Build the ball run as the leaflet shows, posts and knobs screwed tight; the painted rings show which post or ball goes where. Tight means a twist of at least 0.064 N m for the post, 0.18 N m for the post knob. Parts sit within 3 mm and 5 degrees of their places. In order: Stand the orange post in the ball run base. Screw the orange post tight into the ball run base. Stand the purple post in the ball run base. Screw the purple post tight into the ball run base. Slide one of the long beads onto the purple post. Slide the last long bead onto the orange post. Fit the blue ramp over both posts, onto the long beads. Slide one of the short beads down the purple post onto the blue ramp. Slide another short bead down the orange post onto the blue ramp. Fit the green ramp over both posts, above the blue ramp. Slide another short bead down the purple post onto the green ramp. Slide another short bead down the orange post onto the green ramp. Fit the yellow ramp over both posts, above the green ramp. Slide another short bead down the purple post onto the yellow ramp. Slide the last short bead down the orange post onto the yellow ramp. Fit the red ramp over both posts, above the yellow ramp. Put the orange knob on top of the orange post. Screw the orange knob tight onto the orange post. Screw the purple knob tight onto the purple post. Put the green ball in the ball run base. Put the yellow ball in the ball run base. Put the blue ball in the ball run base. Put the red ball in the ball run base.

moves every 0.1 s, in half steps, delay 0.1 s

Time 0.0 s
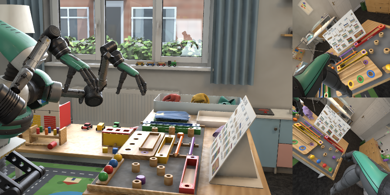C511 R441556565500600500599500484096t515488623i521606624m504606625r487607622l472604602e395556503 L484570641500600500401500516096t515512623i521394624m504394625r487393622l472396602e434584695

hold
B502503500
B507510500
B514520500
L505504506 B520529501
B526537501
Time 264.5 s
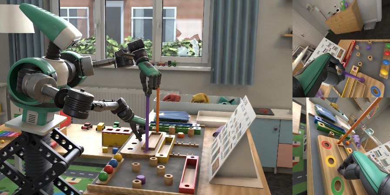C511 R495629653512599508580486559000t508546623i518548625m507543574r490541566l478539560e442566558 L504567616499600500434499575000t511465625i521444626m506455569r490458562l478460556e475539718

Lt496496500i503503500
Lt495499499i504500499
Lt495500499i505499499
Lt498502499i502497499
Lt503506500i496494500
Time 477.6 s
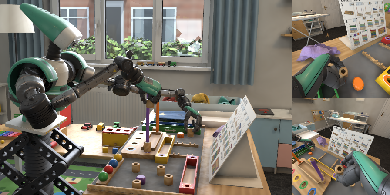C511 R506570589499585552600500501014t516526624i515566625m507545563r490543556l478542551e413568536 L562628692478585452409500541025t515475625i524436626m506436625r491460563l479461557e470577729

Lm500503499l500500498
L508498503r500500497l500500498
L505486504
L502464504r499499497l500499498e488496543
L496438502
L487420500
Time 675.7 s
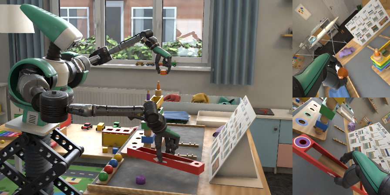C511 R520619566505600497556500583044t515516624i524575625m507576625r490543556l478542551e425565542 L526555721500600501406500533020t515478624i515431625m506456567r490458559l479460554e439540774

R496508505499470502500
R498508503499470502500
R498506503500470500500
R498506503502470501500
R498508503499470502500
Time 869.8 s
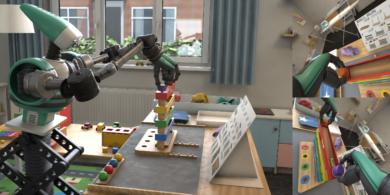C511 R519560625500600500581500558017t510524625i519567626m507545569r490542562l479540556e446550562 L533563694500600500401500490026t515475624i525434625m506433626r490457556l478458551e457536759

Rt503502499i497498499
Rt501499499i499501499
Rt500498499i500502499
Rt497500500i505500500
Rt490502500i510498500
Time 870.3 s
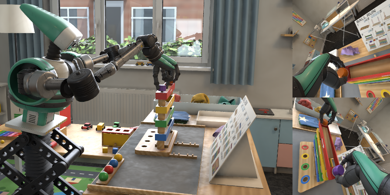C511 R519560625500600500581500558021t514521624i515570625m507545569r490542562l479540556e446550562 L533563694500600500401500490026t515475624i525434625m506433626r490457556l478458551e457536759

Rt485506500i514494500
Rt486509500i513492500
Rt494509500i506491500
Rt502510500i498490499
Rt508511499i494489497
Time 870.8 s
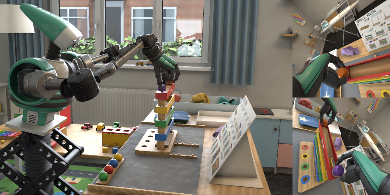C511 R519560625500600500581500558008t497530624i532561626m507545569r490542562l479540556e446550562 L533563694500600500401500490026t515475624i525434625m506433626r490457556l478458551e457536759

Rt510508499i493490497
hold
Rt510508499i493491497
Rt511508499i493491497
Rt512508499i493491497
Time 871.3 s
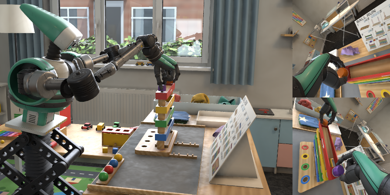C511 R519560626500600500581500558010t500528624i528562626m507545569r490542562l479540556e446550562 L533563694500600500401500490026t515475624i525434625m506433626r490457556l478458551e457536759

Rt513509498i493491496
Rt513510498i493490496
Rt512512497i494489496
Rt510513497i495488497
Rt505503499i496498499
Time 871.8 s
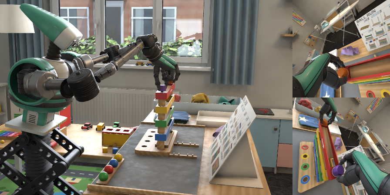C511 R519560625500600500581500558018t511523625i518567626m507545569r490542562l479540556e446550562 L533563694500600500401500490026t515475624i525434625m506433626r490457556l478458551e457536759

Rt503501499i498500499
Rt502499499i500502499 Lt502471489i497514495
R503502502t499499499i502501499
Rt493501500i508499500
Rt486505500i513495500
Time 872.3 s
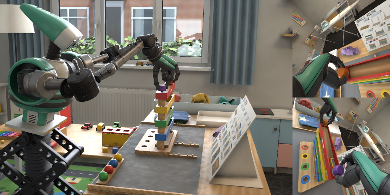C511 R519560625500600500581500558021t514521624i516570625m507545569r490542562l479540556e446550562 L533563694500600500401500490026t515475624i525434625m506433626r490457556l478458551e457536759

Rt485509500i514492500
Rt490509500i508491500
Rt499509500i501491499
Rt506510500i495489498
Rt509512499i493488497
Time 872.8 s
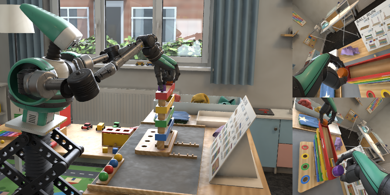C511 R519560625500600500581500558008t497530624i532562626m507545569r490542562l479540556e446550562 L533563694500600500401500490026t515475624i524434625m506433626r490457556l478458551e457536759

Rt510509499i493490497
Rt510508500
Rt511507499i493490496
Rt512508499i492491497
Rt513508498i492491496
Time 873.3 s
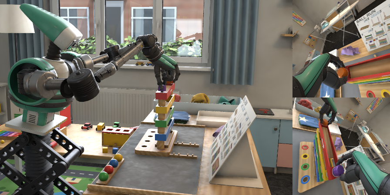C511 R519560626500600500581500558010t499529624i529563626m507545569r490542562l479540556e446550562 L533563694500600500401500490026t515475624i524434625m506433626r490457556l478458551e457536759

Rt513509498i492490496
Rt513511497i494489496
R502502501t511512497i495488496
Rt509512497
Rt504501499i498498499
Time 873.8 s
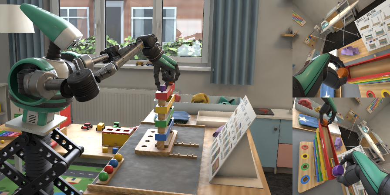C511 R520561625500600500581500558017t511524624i517568626m507545569r490542562l479540556e446550562 L533563694500600500401500490026t515475624i524434625m506433626r490457556l478458551e457536759

Rt502498500i499501500
Rt501498500i501501500
R502502504t496500500i505500500
Rt489503500i511496500
Rt485507499i514492499
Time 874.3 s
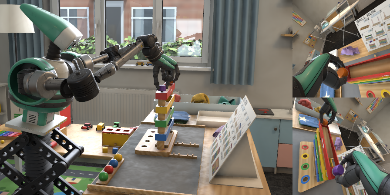C511 R519561625500600500581500558021t513522624i517570626m507545569r490542562l479540556e446550562 L533563694500600500401500490026t515475624i524434625m506433626r490457556l478458551e457536759

Rt487508499i512491499
Rt496509500i505491499
Rt504510500i497490498
Rt509511500i493489498
Rt510508500
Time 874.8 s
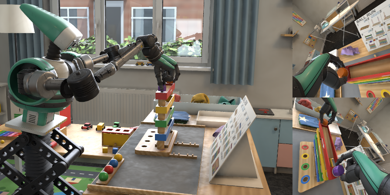C511 R519561625500600500581500558007t498531624i532561626m507545569r490542562l479540556e446550562 L533563694500600500401500490026t515475624i524434625m506433626r490457556l478458551e457536759

Rt510507500
Rt510507499i493491496
Rt511508499i492491496
Rt512508498i492491496
Rt512509498i492490497
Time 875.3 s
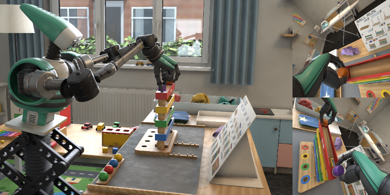C511 R519561626500600500581500558012t502527625i527564626m507545569r490542562l479540556e446550562 L533563694500600500401500490026t516475624i524434625m506433626r490457556l478458551e457536759

Rt512510497i493490496
Rt512511497i494489496
Ri496488496
Rt504502499i497498499
Rt502500499i499500499
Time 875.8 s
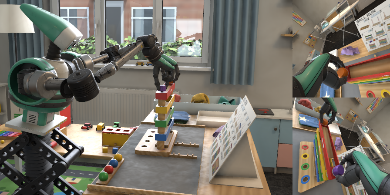C511 R519561625500600500581500558017t514524625i516567626m507545569r490542562l479540556e446550562 L533563694500600500401500490026t515475624i524434625m506433626r490457556l478458551e457536759

Rt501498500i500502500
Rt498499500i503501500
R503502502t491501500i509498500
Rt485506500i513494500 Li497515495
Rt485509500i513492500
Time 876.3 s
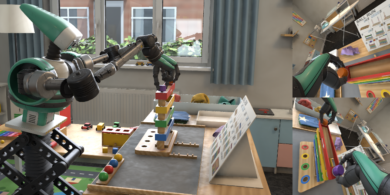C511 R519561625500600500581500558020t508522624i522569626m507545569r490542562l479540556e446550562 L533563694500600500401500490026t515475624i524434625m506433626r490457556l478458551e457536759

Rt492509499i507491499
Rt501509499i500491498
Rt507510499i494489497
Rt509511499i493488497
Rt510508500i494490498
Rt510507500i493490497
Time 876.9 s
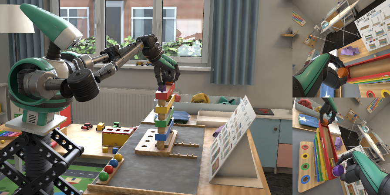C511 R519561625500600500581500558007t499531624i531562626m507545569r490542562l479540556e446550562 L533563694500600500401500490026t515475624i524434625m506433626r490457556l478458551e457536759

Rt511507500i493491497
Rt512507498i492491496
Rt513508498i492490496
Rt513509497i492490496
Rt512511497i493489496
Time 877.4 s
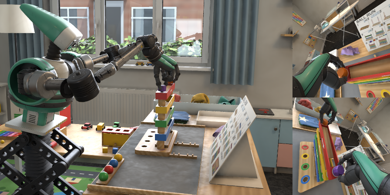C511 R519561625500600500581500558015t505525624i523566626m507545569r490542562l479540556e446550562 L533563694500600500401500490026t515475624i524434625m506433626r490457556l478458551e457536759

Rt511512497
Ri498487497
Rt503501500i499499500
Rt502499500i500501500
Rt500499499i502501499
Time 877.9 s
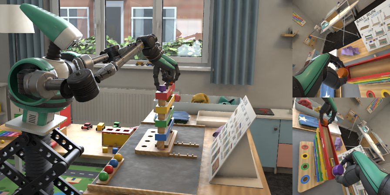C511 R519561625500600500581500558020t514522625i515569626m507545569r490542562l479540556e446550562 L533563694500600500401500490026t515475624i524434625m506433626r490457556l478458551e457536759

Rt494501499i506499499
Rt488504500i512496500
Rt485508500i515492500
Rt489509500i510491499
Rt497509500i503491499
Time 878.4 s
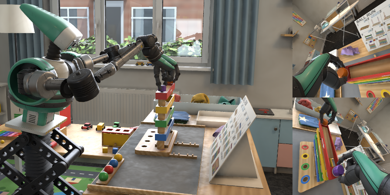C511 R519561625500600500581500558014t500526624i530565626m507545569r490542562l479540556e446550562 L533563694500600500401500490026t515475624i524434625m506433626r490457556l478458551e457536759

Rt505510500i496490498
Rt509511499i493488497
Rt510508500i493490498
Ri493490497
Rt511507499i493490497
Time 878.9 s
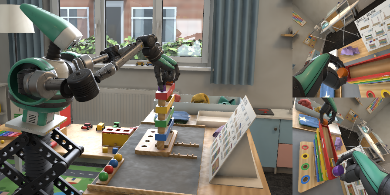C511 R519561625500600500581500558008t499530624i531562626m507545569r490542562l479540556e446550562 L533563694500600500401500490026t515475624i524434625m506433626r490457556l478458551e457536759

Rt511508498i492491496
Rt512508498i492491496
Rt512509498i492490496
Rt512510497i493489496
Rt511512497i494488496
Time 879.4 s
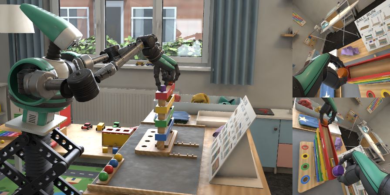C511 R519561625500600500581500558016t509524625i520567626m507545569r490542562l479540556e446550562 L533563694500600500401500490026t515475624i524434625m506433626r490457556l478458551e457536759

Ri496488497
Rt503502499i497498499
Rt501499499i499501499
Rt500498499i500501499
R503502502t497500500i505500500
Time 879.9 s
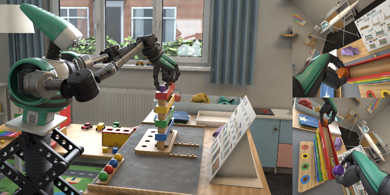C511 R519561625500600500581500558020t514522624i515569626m507545569r490542562l479540556e446550562 L533563694500600500401500490026t515475624i524434625m506433626r490457556l478458551e457536759

Rt490502500i511498500
Rt485506500i515494500
Rt486509500i513491500
Rt494509500i506491499
Rt502510500i498490499
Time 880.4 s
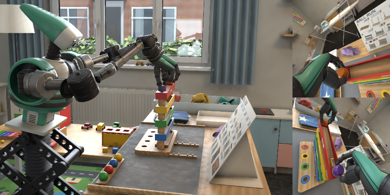C511 R519561625500600500581500558011t498528624i532563626m507545569r490542562l479540556e446550562 L533563694500600500401500490026t515475624i524434625m506433626r490457556l478458551e457536759

Rt507510499i493489497
Rt510508500
Ri493490497
Rt510507499i493491497
Rt511508499i493491497
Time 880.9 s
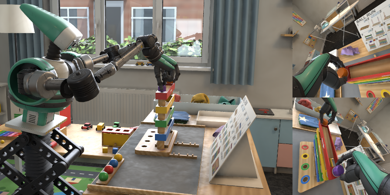C511 R519561625500600500581500558008t499530625i530562626m507545569r490542562l479540556e446550562 L533563694500600500401500490026t515475624i524434625m506433626r490457556l478458551e457536759

Rt512508498i492491496
Rt512509498i492491496
Rt513510497i493490496
Rt512511497i494489496
Rt510512497i495488497
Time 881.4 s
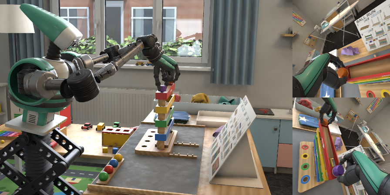C511 R519561625500600500581500558017t508524625i520567626m507545569r490542562l479540556e446550562 L533563694500600500401500490026t515475624i524434625m506433626r490457556l478458551e457536759

Rt505503499i496497499
Rt503501499i499499499
Rt501499499i500501499
Rt499500500i502501500
Rt493501500i508499500
Rt486505500i513495500
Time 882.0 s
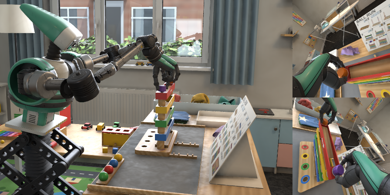C511 R519561625500600500581500558021t513521624i516570626m507545569r490542562l479540556e446550562 L533563694500600500401500490026t515475624i524434625m506433626r490457556l478458551e457536759

Rt485508500i514492500
Rt491509500i509491500
Rt499509500i501491499
Rt506511499i495489497
Rt508511499i492487497
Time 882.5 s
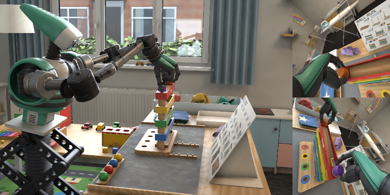C511 R519561625500600500581500558008t498530624i532562626m507545569r490542562l479540556e446550562 L533563694500600500401500490026t515475624i524434625m506433626r490457556l478458551e457536759

Rt510508500i493489497
Ri493490497
Rt511507499i493490496
Rt512508498i493490496
Rt513508498i492490496
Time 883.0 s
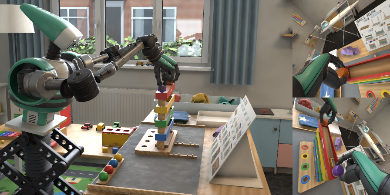C511 R519561625500600500581500558011t501528624i528564627m507545569r490542562l479540556e446550562 L533563694500600500401500490026t515475624i524434625m506433626r490457556l478458551e457536759

Rt513509498i492489496
Rt513510498i493489496
Rt511511497i495488496
Rt509512497
Rt504501499i498498499
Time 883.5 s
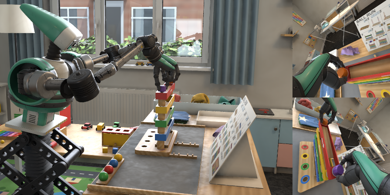C511 R520561625500600500581500558017t512524624i516568626m507545569r490542562l479540556e446550562 L533563694500600500401500490026t515475624i524434625m506433626r490457556l478458551e457536759

Rt502498499i499501499
Rt501498500i500501500
R502502504t496500500i505500500
Rt489503500i511496500
Rt485507500i515492500
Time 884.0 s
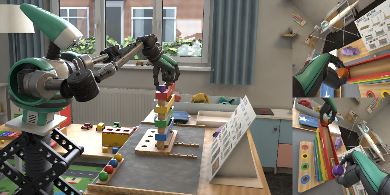C511 R519561625500600500581500558020t508522624i521569626m507545569r490542562l479540556e446550562 L533563694500600500401500490026t515475624i524434625m506433626r490457556l478458551e457536759

Rt487508500i512492500
Rt496509500i505491499
Rt504510500i497490498
Rt509511499i493489497
Rt510508500
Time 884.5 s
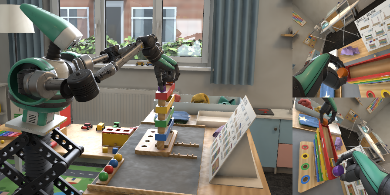C511 R519561625500600500581500558007t498531624i531561626m507545569r490542562l479540556e446550562 L533563694500600500401500490026t515475624i524434625m506433626r490457556l478458551e457536759

hold
Rt510507499i493491497
Rt511507499i492491497
Rt513508498i492491496
Rt512509498i492490496
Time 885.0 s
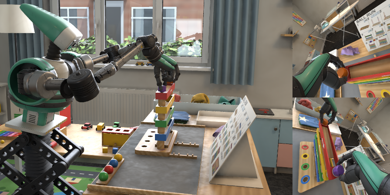C511 R519561625500600500581500558012t502527625i526564627m507545569r490542562l479540556e446550562 L533563694500600500401500490026t515475624i524434625m506433626r490457556l478458551e457536759

Rt512510497i493490496
Rt511511497i494489496
Rt509512497i496488497
Rt504502499i497498499
Rt502500499i499500499
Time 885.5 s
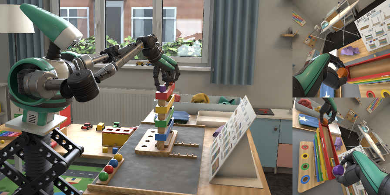C511 R519561625500600500581500558017t514523625i515567626m507545569r490542562l479540556e446550562 L533563694500600500401500490026t515475624i524434625m506433626r490457556l478458551e457536759

Rt501498499i500502499
Rt498499500i503501500
Rt491502500i509498500
Rt486506500i514494500
Rt485509500i513492500
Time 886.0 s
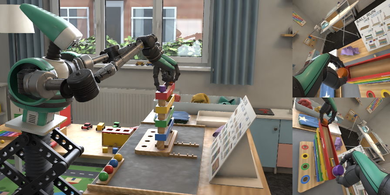C511 R519561625500600500581500558019t506523624i525568626m507545569r490542562l479540556e446550562 L533563694500600500401500490026t515475624i524434625m506433626r490457556l478458551e457536759

Rt492509500i507491500
Rt501509500i500491499
Rt507510499i494489497
Rt509511499i493488497
Rt510508500i494490497
Rt510507500i493490497
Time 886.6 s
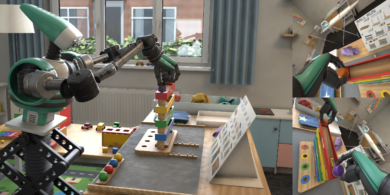C511 R519561625500600500581500558007t498531624i531561626m507545569r490542562l479540556e446550562 L533563694500600500401500490026t515475624i524434625m506433626r490457556l478458551e457536759

Rt511507499i493491496
Rt512508498i492491496
Rt513509498i492491496
Rt513509498i492490497
Rt512511497i493489496
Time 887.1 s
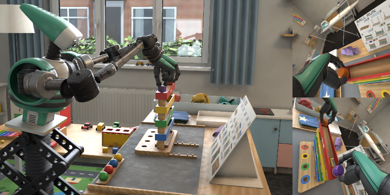C511 R519561625500600500581500558014t504526624i524565626m507545569r490542562l479540556e446550562 L533563694500600500401500490026t515475624i524434625m506433626r490457556l478458551e457536759

Rt511512497i495488497
hold
Rt503501499i498499499
Rt502498499i500501499 Lt501471490
R502502504t500499499i502501499
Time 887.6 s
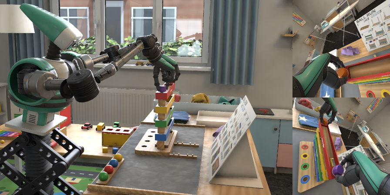C511 R520561625500600500581500558018t514523625i515568626m507545569r490542562l479540556e446550562 L533563694500600500401500490026t515475624i524434625m506433626r490457556l478458551e457536759

Rt494501500i507499500
Rt487504500i512496500
Rt485508500i514492500
Rt489509500i510491499
Rt498509500i503491499
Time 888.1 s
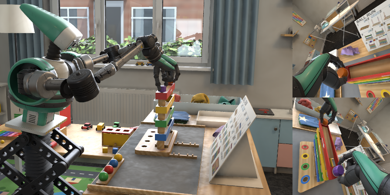C511 R519561625500600500581500558014t500526624i530565626m507545569r490542562l479540556e446550562 L533563694500600500401500490026t515475624i524434625m506433626r490457556l478458551e457536759

Rt505510500i496490498
Rt509511499i493488497
Rt510508500i493490498
hold
Rt511507500i493491497
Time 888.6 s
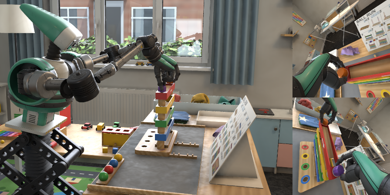C511 R519561625500600500581500558007t499530624i531561626m507545569r490542562l479540556e446550562 L533563694500600500401500490026t515475624i524434625m506433626r490457556l478458551e457536759

Rt511508498i492491496
Rt512508498i491491496
Rt512509497i492490496
Rt512511497i494489496
Rt511512497i495488496
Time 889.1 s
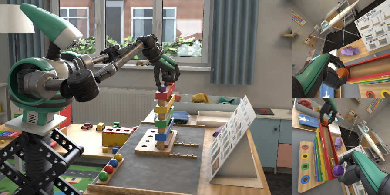C511 R519561625500600500581500558015t506525625i522566626m507545569r490542562l479540556e446550562 L533563694500600500401500490026t515475624i524434625m506433626r490457556l478458551e457536759

hold
Rt503502499i497498499
Rt501499499i499501499
Rt501498499i500502499
Rt497500500i504500500
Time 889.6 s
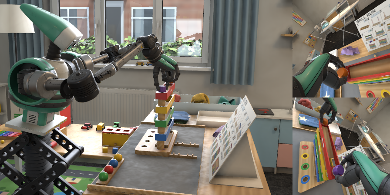C511 R519561625500600500581500558019t514522624i515569626m507545569r490542562l479540556e446550562 L533563694500600500401500490026t515475624i524434625m506433626r490457556l478458551e457536759

R503502502t490502500i510497500
Rt485506500i514494500
Rt486509500i513492500
Rt494509500i506491499
Rt502510500i498490499
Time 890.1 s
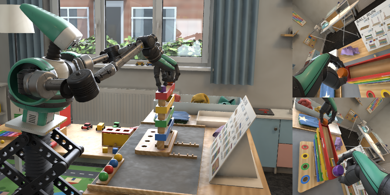C511 R519561625500600500581500558014t500526624i530565626m507545569r490542562l479540556e446550562 L533563694500600500401500490026t515475624i524434625m506433626r490457556l478458551e457536759

Rt507511499i493489497
Rt510508500
Ri494490497
Rt511507499i494491497
Rt511508499i493491497
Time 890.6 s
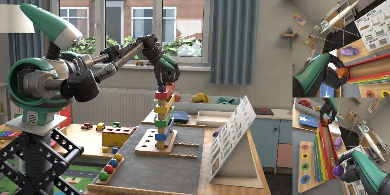C511 R519561625500600500581500558008t499530625i530561626m507545569r490542562l479540556e446550562 L533563694500600500401500490026t515475624i524434625m506433626r490457556l478458551e457536759

Rt512508498i492491496
Rt512509498i492491496
Rt512510497i492490496
Rt512511497i494489496
Rt510512497i495488497
